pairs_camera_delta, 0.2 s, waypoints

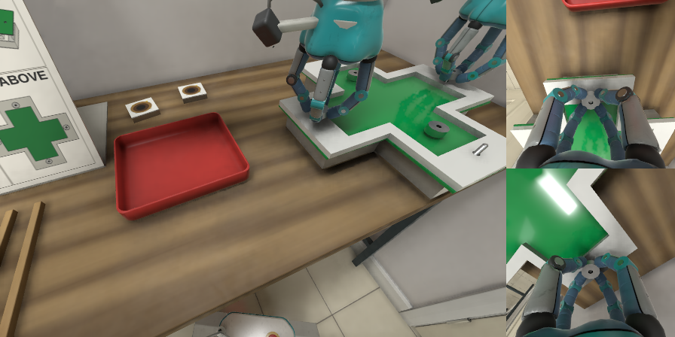R 351 -170 370, 0 65 76, 90 -33 28, 20, tips 0 -17 122, 17 0 122, 0 16 122, -16 0 122. L 95 -86 297, 0 64 76, -91 -32 27, 19, tips 0 17 122, 16 0 122, 0 -16 121, -16 0 122. Base. Head 5 49. Camera 242, 0 -65 -76

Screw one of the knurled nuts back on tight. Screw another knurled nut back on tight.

R: position x=-1 y=+2 z=+2 rotation rx=+0.0 ry=+4.0 rz=+5.1 grip=-15 thumb thumb_x=+0 thumb_y=+11 thumb_z=-6 index index_x=-18 index_y=+1 index_z=-10 middle middle_x=+1 middle_y=-18 middle_z=-10 ring ring_x=+17 ring_y=+1 ring_z=-9 | L: position x=+1 y=+3 z=+2 rotation rx=+0.0 ry=+4.4 rz=+5.2 grip=-15 thumb thumb_x=+0 thumb_y=-11 thumb_z=-5 index index_x=-16 index_y=+1 index_z=-9 middle middle_x=+0 middle_y=+16 middle_z=-8 ring ring_x=+16 ring_y=+1 ring_z=-8 | base forward=+0 left=+0 turn_left=+0.0
